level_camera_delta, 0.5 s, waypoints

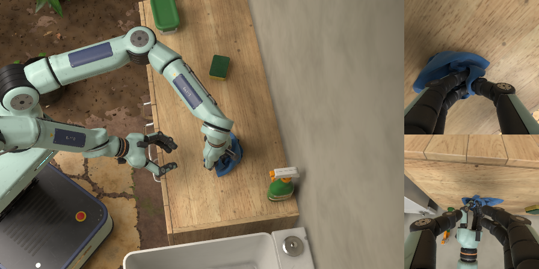R -89 1557 688, 77 63 12, -16 0 99, 39, tips 0 -31 177, 15 30 178, -15 30 178. L 67 1657 719, 3 100 4, -56 4 -83, 0, tips 0 3 175, 15 -11 178, -15 -11 175. Camera 2509, 1 90 44, 100 -1 0

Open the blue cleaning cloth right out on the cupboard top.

R496492523501502492499t500500500i500500500m500500500 L507350514492488494500t500476485i500524488m500514493
